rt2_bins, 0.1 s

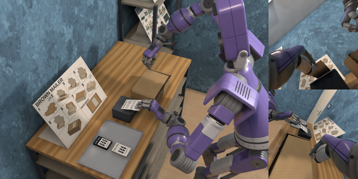R 552 -154 979, 5 11 -99, 43 89 12, 0, tips 15 48 122, 22 50 125, 6 48 124, -12 51 121. L 490 119 931, 96 1 -28, -28 0 -96, 0, tips 16 -42 123, 21 -53 125, 4 -52 125, -12 -49 121. Base. Camera 66 1130 2067, 30 -66 -68, -91 -41 0

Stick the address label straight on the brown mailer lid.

0 128 128 128 128 128 128 255 128 128 128 128 128 128 128 128 128 128 128 128 127 127 130 128 128 128 255 128 128 128 128 128 128 128 128 128 128 128 128 128 128 128
